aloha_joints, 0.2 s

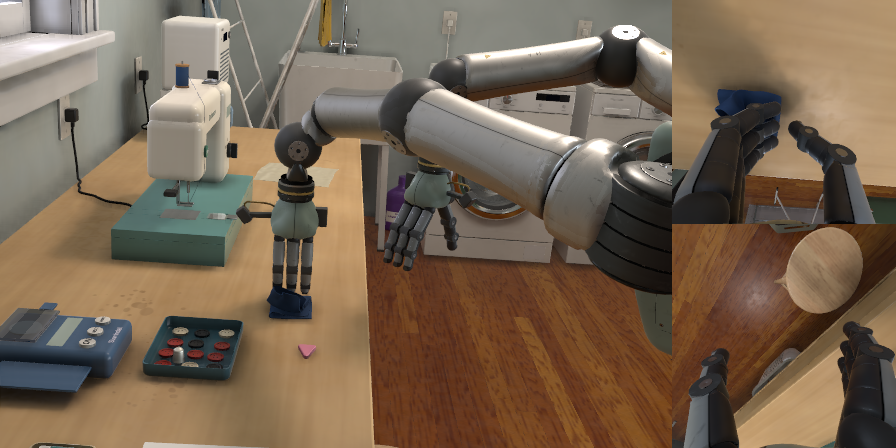R joints 111 13 -117 76 -74 25 61, 613 -97 74, 0 0 -100, 0 100 0, 126, tips 0 -75 145, 23 74 147, 0 74 147, -23 74 147. L joints 101 -3 -136 34 -69 44 -91, 713 132 34, 0 0 -100, 74 -67 0, 9, tips 0 14 145, 23 -12 146, 0 -13 147, -23 -13 147. Torso joints 573. Camera -251 1005 556, 67 -68 -30, -69 -72 7
[1.767, -0.050, -2.378, 0.601, -1.212, 0.775, -1.585, 0.07, 0.000, 0.014, 0.145, 0.023, -0.012, 0.146, 0.000, -0.013, 0.147, -0.023, -0.013, 0.147, 1.937, 0.229, -2.037, 1.322, -1.291, 0.434, 1.072, 1.00, 0.000, -0.075, 0.145, 0.023, 0.074, 0.147, 0.000, 0.074, 0.147, -0.023, 0.074, 0.147, 0.573]

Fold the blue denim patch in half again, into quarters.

[1.769, -0.052, -2.382, 0.599, -1.213, 0.782, -1.587, 0.07, 0.000, 0.014, 0.145, 0.023, -0.013, 0.147, 0.000, -0.012, 0.147, -0.023, -0.013, 0.147, 1.937, 0.229, -2.037, 1.322, -1.291, 0.434, 1.071, 1.00, 0.000, -0.075, 0.145, 0.023, 0.074, 0.147, 0.000, 0.074, 0.147, -0.023, 0.074, 0.147, 0.573]
